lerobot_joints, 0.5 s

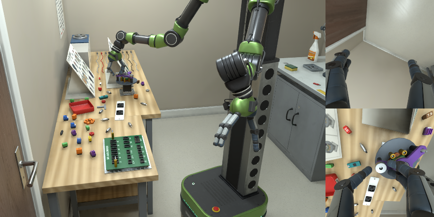R joints 47 24 67 28 -68 127, 497 -604 950, -8 0 -100, -100 -1 8, 34, tips 0 -26 145, 12 25 147, -12 25 146. L joints 41 37 76 -30 -114 -46, 532 685 1138, 33 34 -88, -94 6 -33, 126, tips 0 75 145, 12 -74 147, -12 -74 147. Torso joints 797. Base. Camera 1102 1327 1654, -40 -81 -43, -90 44 1
{"right_j1.pos": 47.0, "right_j2.pos": 23.6, "right_j3.pos": 67.5, "right_j4.pos": 28.0, "right_j5.pos": -67.8, "right_j6.pos": 127.2, "right_grip.pos": 27, "right_thumb_x.pos": 0.0, "right_thumb_y.pos": -26.3, "right_thumb_z.pos": 145.4, "right_index_x.pos": 11.5, "right_index_y.pos": 25.0, "right_index_z.pos": 146.7, "right_middle_x.pos": -11.5, "right_middle_y.pos": 25.0, "right_middle_z.pos": 146.2, "left_j1.pos": 41.0, "left_j2.pos": 36.5, "left_j3.pos": 76.5, "left_j4.pos": -30.0, "left_j5.pos": -113.8, "left_j6.pos": -46.0, "left_grip.pos": 100, "left_thumb_x.pos": 0.0, "left_thumb_y.pos": 75.2, "left_thumb_z.pos": 145.4, "left_index_x.pos": 11.5, "left_index_y.pos": -74.1, "left_index_z.pos": 146.5, "left_middle_x.pos": -11.5, "left_middle_y.pos": -74.1, "left_middle_z.pos": 146.5, "t1.pos": 797.3, "forward.pos": 0.0, "left.pos": 0.0, "turn_left.pos": 0.0}

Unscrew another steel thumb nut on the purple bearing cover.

{"right_j1.pos": 44.6, "right_j2.pos": 21.2, "right_j3.pos": 71.0, "right_j4.pos": 12.6, "right_j5.pos": -58.2, "right_j6.pos": 158.4, "right_grip.pos": 27, "right_thumb_x.pos": 0.0, "right_thumb_y.pos": -26.6, "right_thumb_z.pos": 145.6, "right_index_x.pos": 11.5, "right_index_y.pos": 24.7, "right_index_z.pos": 146.6, "right_middle_x.pos": -11.5, "right_middle_y.pos": 24.8, "right_middle_z.pos": 146.3, "left_j1.pos": 41.0, "left_j2.pos": 36.5, "left_j3.pos": 76.5, "left_j4.pos": -30.0, "left_j5.pos": -113.8, "left_j6.pos": -46.0, "left_grip.pos": 100, "left_thumb_x.pos": 0.0, "left_thumb_y.pos": 75.2, "left_thumb_z.pos": 145.4, "left_index_x.pos": 11.5, "left_index_y.pos": -74.1, "left_index_z.pos": 146.5, "left_middle_x.pos": -11.5, "left_middle_y.pos": -74.1, "left_middle_z.pos": 146.5, "t1.pos": 797.3, "forward.pos": 0.1, "left.pos": -0.1, "turn_left.pos": 0.0}
